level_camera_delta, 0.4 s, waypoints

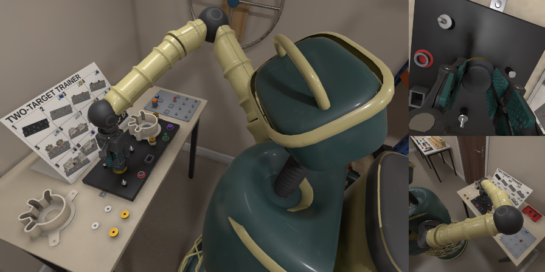R -265 673 510, 0 100 0, -95 0 31, 41. Base. Camera 737, 7 70 71, 100 -9 0

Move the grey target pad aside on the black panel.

R499492499500500500490 B500500500
